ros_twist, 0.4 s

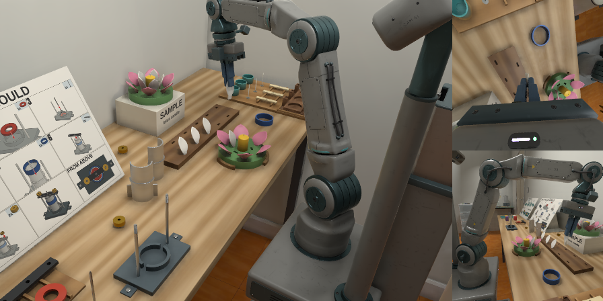R 477 -175 138, -22 4 -97, -95 19 23, 4. Camera -120 901 649, 41 -75 -52, -86 -51 6

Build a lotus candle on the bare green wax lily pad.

twist: {linear: {x: -0.073, y: 0.065, z: -0.001}, angular: {x: -0.01, y: -0.02, z: -0.67}}
gripper: {position: 0.005}
